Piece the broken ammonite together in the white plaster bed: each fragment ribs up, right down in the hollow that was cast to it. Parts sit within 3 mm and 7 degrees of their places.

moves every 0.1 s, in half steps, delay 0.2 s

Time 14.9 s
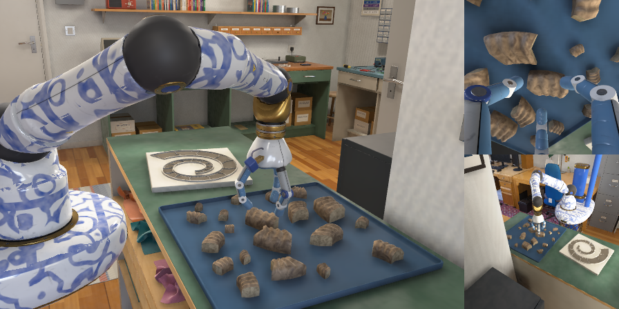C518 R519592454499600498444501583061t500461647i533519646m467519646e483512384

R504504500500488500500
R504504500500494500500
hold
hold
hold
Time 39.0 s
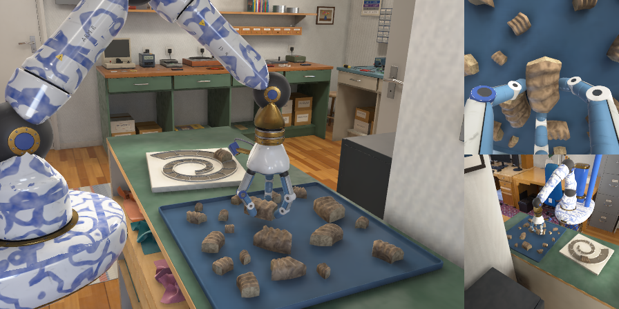C518 R520592456498600502592501539045t500469646i528517646m475514645e459481448

R491486539500462500500
R488496544499462502500
R488500549501462503500
R487502550502462501500
R486502552500460500500
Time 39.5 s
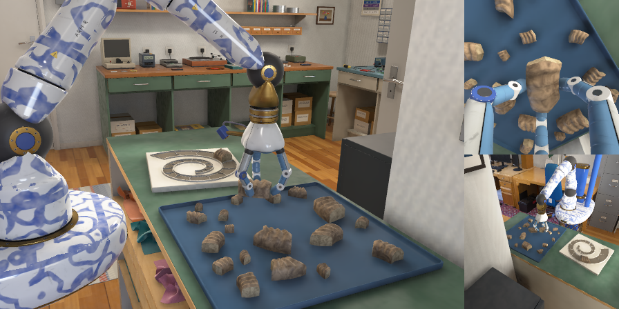C518 R516586466498600500573501569045t500469646i529517646m475514645e455479448

R485502549500460500500
R483502548502462501500
R483502548502462501500
R485504549500462500500
R487504550500462500500
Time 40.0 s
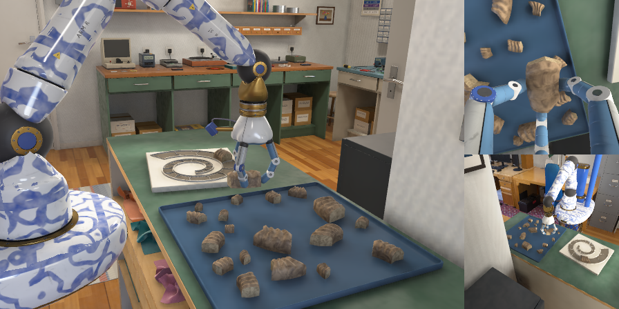C518 R510586480498600500543501590045t500469646i529517646m475514645e453478450

R488502553501462503500i487491495m510498497
R486502552501462503500
R484502551500462500500e470498529
R482502550500462500500
R484500551500462500500
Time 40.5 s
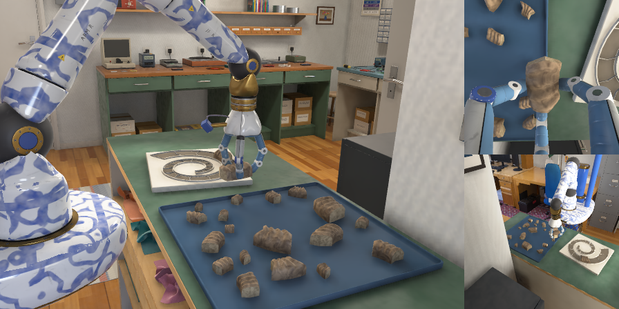C518 R506586492497600499511501599045t500469646i529517646m476514645e453480453

R485502549502462501500
R485502549502460501500
R486500548500462500500
R489500547500462500500
R486500548500462500500
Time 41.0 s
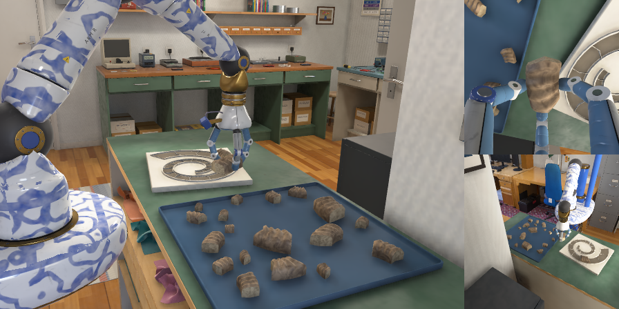C518 R500586506498600498474501597045t500469646i529517646m476515645e452482458

R485502549500462500500
R484502551502462501500
R484502551502462501500
R485504549500462500500
R484504551500462500500
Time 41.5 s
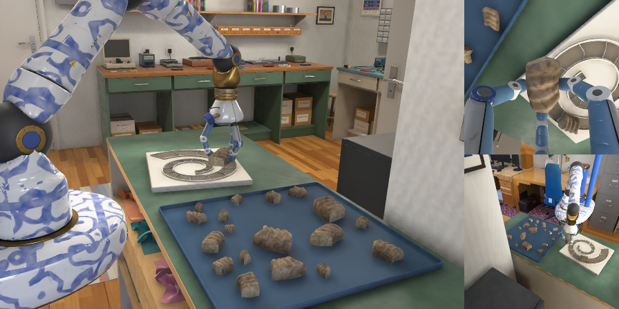C518 R495586521499600498439501579045t500469646i529517646m476515645e453486464

R483504548500460500500m508497498
R484502547502462501500
R484504547502462501500
R483506548500462500500
R486506548500462500500
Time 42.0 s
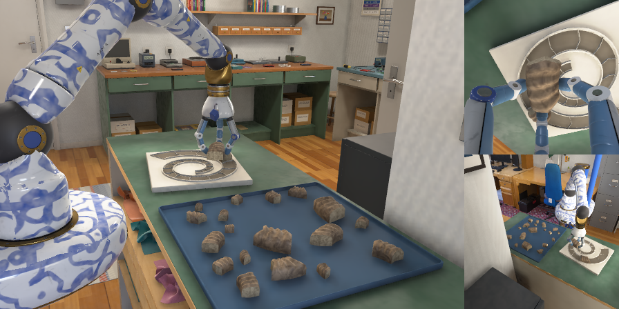C518 R490586532500600497416501554045t500469646i529517646m476515646e454490468

R486504548502462501500
R488502549502462501500
R487500550501462498500
R488502549501462498500
R486502548502460501500
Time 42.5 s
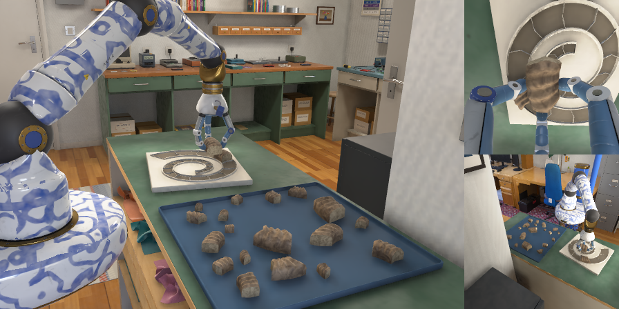C518 R485587547501600497401501517045t500469646i529517646m476515646e455500477

R483504548500462500500
R482504550500462500500
R482502547500462500500
R487500539502462501500
R491502527502462501500
